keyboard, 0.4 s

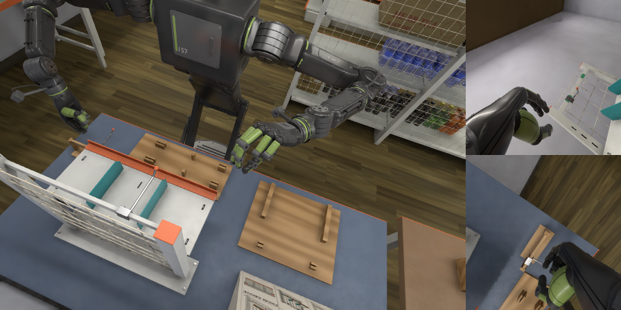R -427 711 541, 76 49 -42, -47 87 17, 5, tips 17 32 106, 18 62 108, 7 44 74, -10 40 66, -21 39 59. L 70 432 268, -57 48 -66, 60 80 6, 22, tips 15 -28 124, 24 -65 126, 6 -65 125, -10 -40 66, -21 -39 59. Base. Camera 1632, 9 83 56, 99 -11 0

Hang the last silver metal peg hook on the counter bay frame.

R> d10 f58 s2
